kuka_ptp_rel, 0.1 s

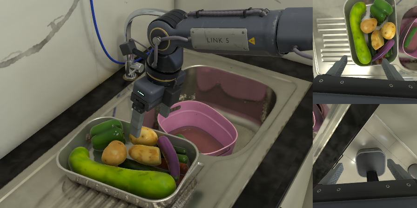R joints -32 42 11 80 -23 74 51, 441 61 1036, 0 0 -100, 0 -100 0, 110. L joints 34 15 -13 75 -14 64 -5, 377 611 1064, 11 17 -98, 62 -78 -7, 86. Torso joints 520. Camera -351 743 1652, 79 -16 -59, -21 -98 -2

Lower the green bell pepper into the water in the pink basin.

L: PTP_REL {A1 -1.28, A2 2.77, A3 -0.71, A4 -2.20, A5 -0.62, A6 -1.16, A7 5.40}
